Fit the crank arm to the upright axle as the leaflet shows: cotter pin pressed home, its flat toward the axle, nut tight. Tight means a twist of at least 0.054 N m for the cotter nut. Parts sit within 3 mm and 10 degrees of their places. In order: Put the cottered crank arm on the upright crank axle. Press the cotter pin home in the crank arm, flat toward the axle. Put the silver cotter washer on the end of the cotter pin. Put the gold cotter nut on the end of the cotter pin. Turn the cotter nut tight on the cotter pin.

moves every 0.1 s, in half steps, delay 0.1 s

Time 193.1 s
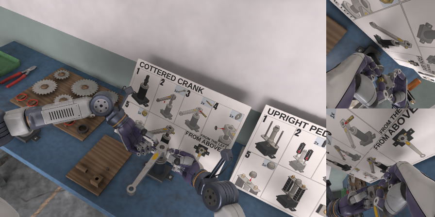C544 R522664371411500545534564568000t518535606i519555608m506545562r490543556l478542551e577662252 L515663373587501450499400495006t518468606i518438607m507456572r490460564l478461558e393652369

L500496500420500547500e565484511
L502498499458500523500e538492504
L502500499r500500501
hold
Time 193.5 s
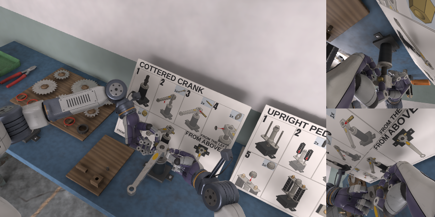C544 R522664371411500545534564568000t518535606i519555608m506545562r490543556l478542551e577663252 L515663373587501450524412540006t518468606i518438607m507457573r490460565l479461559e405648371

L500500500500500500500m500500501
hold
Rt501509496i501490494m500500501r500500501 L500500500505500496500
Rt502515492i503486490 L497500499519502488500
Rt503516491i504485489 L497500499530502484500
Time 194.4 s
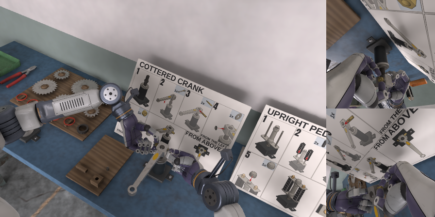C544 R522664371411500545535564568000t518536606i519555608m506545563r490543556l478542551e577663252 L515663373586501450512402518006t518468606i518438607m507457574r490460566l479461559e400649371

L498498501533500480500
L498500501533500480500
L500500500532500483500
L500502500532500483500t500499500i500501500
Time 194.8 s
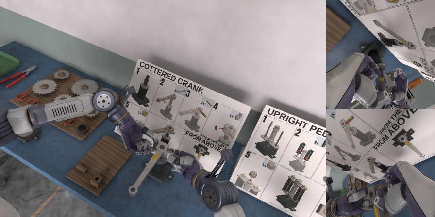C544 R522664371411500545535564568000t518536606i519555609m506545563r489543556l478542551e577662252 L515663373586501450498400494006t518468606i518438607m507457574r490460566l479461559e395651369

L499502498531500481500t500496499i500503499m500500498r500500499l500500499e476504494
L497500499526500485500t500499500i500501500m499500500r499500500l500500501
L500500500514500492500t500497499i500503499m500500499r500500499l500500499
L500500500t500501501i500500501m500500501r500500501l500500501
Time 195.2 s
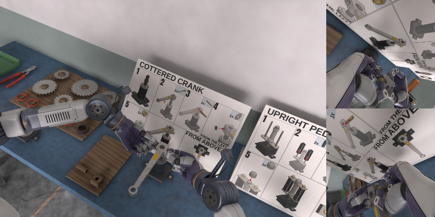C544 R522664371411500545535564568000t518536606i519555609m506545563r489543556l478542551e577663252 L515663373586502450485405472003t518466606i518439607m506457573r490460565l479461559e390652368

hold
Lt500502501i501504501
hold
Li501505500
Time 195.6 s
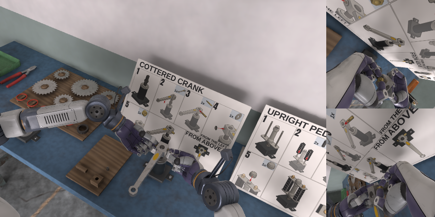C544 R522664371411500545535564568000t518536606i519555609m506545563r489543556l478542551e577663252 L515663373586502450485406470003t518468607i519442608m506457574r490460566l479461560e390652368

Lt500499499i500501499
Lt500493497i500505496m500500499r500499498l500500499
Lt501487494i502511493m500500497r500500497l500500497
Lt502483491i503515490r500500497l501500497
Lm500500497r500500497
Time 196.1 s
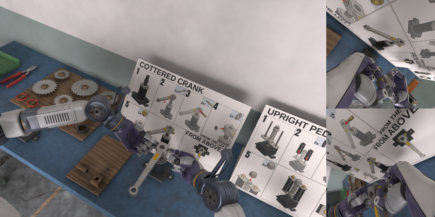C544 R522664371411500545534564568000t518536606i519555609m506545563r489543556l478542551e577663252 L515663373586502450485406470000t518465606i520444607m506457573r490460564l479461559e390652368

Li500516490m500500497r500500497l501499497
Lt503484491m500500497r500500497
R499498498495500504500 L499500498507502495500m500500497r500500497l500500498
R499498498482500509500 L499502498519502488500m500500497r500499497l500500498
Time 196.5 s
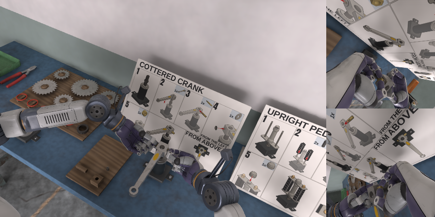C544 R522664371411500545534564568000t518536606i519555609m506545563r489543556l478542551e577663252 L515663374586502450485406470000t516465606i519443608m506457569r490460561l479460555e390652368

R497498499475500512500 L499502498528500485500
R497500499472500515500 L500502500533500480500i503516489m500500497r500499498l500499498
R499500496470500516500 L502502499533500480500
R497500497470500516500t503514492i504484489m500500499 L502502499533500480500
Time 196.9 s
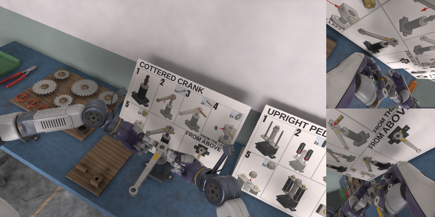C544 R522664371411499546529577557000t517536606i519555609m506545563r489543556l478542551e577661255 L515664374586502449475415454000t518465606i519444608m506457565r490459558l479460553e387654366

R497500499475498512500t503515491i504483488 L502502499535500480500m500499499r499499499l500499499
L502500499533500480500
Rt504516491 L502500499533502480500
R499500498 L503500501535502480500m500499499r500499499
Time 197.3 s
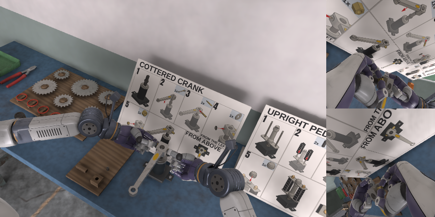C544 R522664371411500546522588543000t516536606i519555609m506545562r489543556l478542551e578659258 L515664374586502450464433435001t519465606i518444608m506456563r490458557l478459551e384658364

L502500499528500485500
L502500499514498492500
Lt500490495i502510494
L502500499502500499500t499499500i500501500
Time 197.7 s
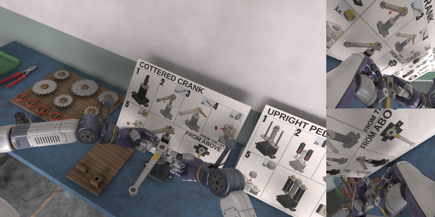C544 R522664371411500546522588543000t515536606i519555609m506545562r489543556l478542551e578659258 L515664374586502450457450425001t519466607i518443609m506455563r490457556l478459551e382661361

Lt500502500i500498500
Lt500505501i500496500
Lt500505500i500496500
hold
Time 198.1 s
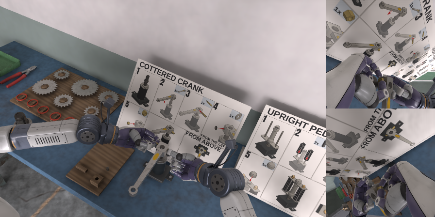C544 R522664371411500546522588543000t515536606i519555609m506545562r489543556l478542551e578659258 L515664374586502449457451424005t519468607i518441609m506455562r490457556l478459551e382661361

Lt499499499i499497499m500501505r500502504l500500503
Lm500501506r500501504l500501503
Rt503509496i502490494 L500500500498500501500t499498500m500500506r500500505l501502506
Rt500501500i500499500 Lt499499500m500500506r500501505
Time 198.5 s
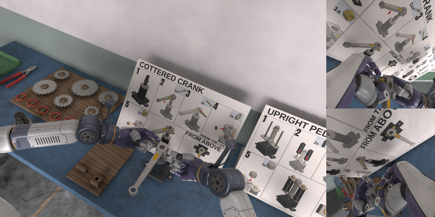C544 R522664371411500545522588543000t515536606i519555609m506545562r489543556l478542551e578659258 L515664374586502450457451424008t519469606i518437608m506456567r490459559l478459553e383661361

R499500498506500498500t500498500i500502500 L499498498493500503500t499500500m500501505r500501505l500500503
R499500498517500493500t500496500i499504500 L499498498482500509500m500500502r500501503l500500502e504486509
R498502501527500487500t501493500i499508499m500499502r500499502l500499501 L499498498472500515500m500500502r500500502
R501502502530500484500t501494501i499508499m500499507r500498503l501498503 L500500500469500519500
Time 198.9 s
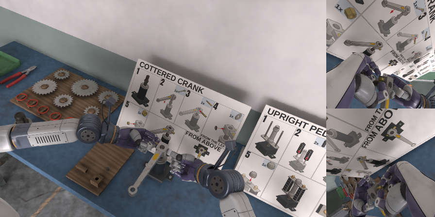C544 R522664370411499545524585548002t515534606i518557609m506545562r489543556l478542551e578659257 L515664373586502449459444428007t518469606i518437608m506456572r490460565l479460558e383660362

R501500502530502484500t502499500i500504499m500499509r500498507l501497504 L500500500474500517500l500500501
R501500502529502486500m500499507r500500504l501499505
R500500500523500489500i500499500m500500505r500500503 L499500498497500503500
R500502500512500493500r500500502l500500503
